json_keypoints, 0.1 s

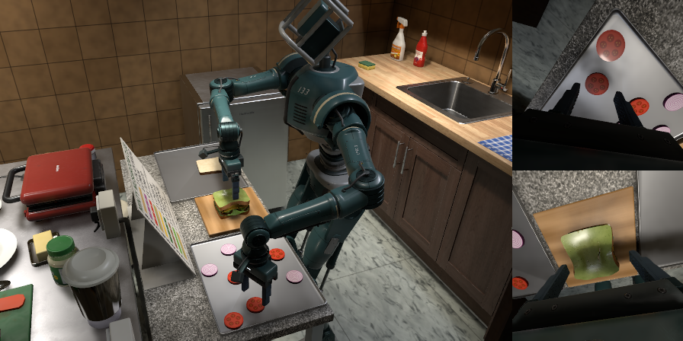R 389 120 101, 0 0 -100, 10 -100 0, 110. L 411 559 51, 0 0 -100, 55 -84 0, 62. Base. Camera 601 1332 915, -21 -83 -52, -97 24 0
{"right": {"points": [388.7, 120.2, 220.9, 382.6, 185.2, 101.0, 395.5, 55.8, 100.7]}, "left": {"points": [411.1, 559.6, 171.3, 433.3, 524.8, 51.3, 388.1, 593.7, 51.2]}, "base": [0.0, 0.0, 0.000]}

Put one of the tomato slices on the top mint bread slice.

{"right": {"points": [388.8, 77.6, 230.9, 382.5, 142.5, 111.0, 395.3, 13.1, 110.8]}, "left": {"points": [411.2, 559.4, 171.4, 435.4, 526.1, 51.4, 386.1, 592.0, 51.3]}, "base": [-0.1, 0.2, 0.000]}
